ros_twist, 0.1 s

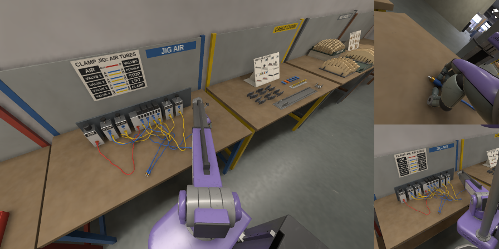R 478 -505 -4, -4 -7 -100, -98 18 3, 8, tips 17 29 103, 18 66 105, 7 37 87, -9 31 78, -19 32 70. Base. Camera 16 118 838, 51 -45 -73, -66 -75 0

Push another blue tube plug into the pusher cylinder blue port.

twist: {linear: {x: 0.001, y: 0.001, z: -0.004}, angular: {x: 0.00, y: 0.00, z: 0.00}}
gripper: {position: 0.003}
thumb: {thumb_x: 0.000, thumb_y: 0.000, thumb_z: 0.000}
index: {index_x: -0.001, index_y: -0.014, index_z: 0.001}
middle: {middle_x: 0.000, middle_y: 0.000, middle_z: 0.000}
ring: {ring_x: 0.000, ring_y: 0.000, ring_z: 0.000}
little: {little_x: 0.000, little_y: 0.000, little_z: 0.000}
cmd_vel: {linear: {x: 0.000, y: 0.000}, angular: {z: 0.00}}
